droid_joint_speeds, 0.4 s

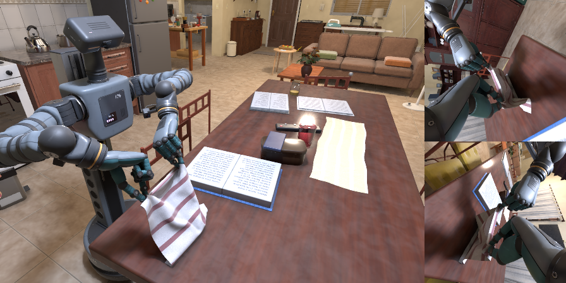R joints 96 62 -74 73 118 -72 -89, 547 -288 160, 57 0 -82, 3 100 2, 0, tips 15 31 123, 19 45 124, 6 45 62, -10 43 56, -22 42 51. L joints 106 4 -89 74 82 -51 -19, 538 -144 160, 57 4 -82, -10 99 -2, 0, tips 15 -39 124, 23 -49 125, 6 -45 63, -10 -43 56, -22 -42 51. Torso joints 558. Camera 906 -600 568, -42 75 -50, 87 50 1

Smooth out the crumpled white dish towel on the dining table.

[-0.13, 0.22, -0.08, 0.27, 0.10, -0.19, 0.23, 1.00, 0.000, 0.000, 0.000, 0.000, 0.000, 0.000, 0.000, 0.000, 0.000, 0.000, 0.000, 0.000, 0.000, 0.000, 0.000, -0.12, 0.10, -0.05, 0.32, 0.17, -0.03, 0.30, 1.00, 0.000, 0.000, 0.000, 0.000, 0.000, 0.000, 0.000, 0.000, 0.000, 0.000, 0.000, 0.000, 0.000, 0.000, 0.000, -0.001]
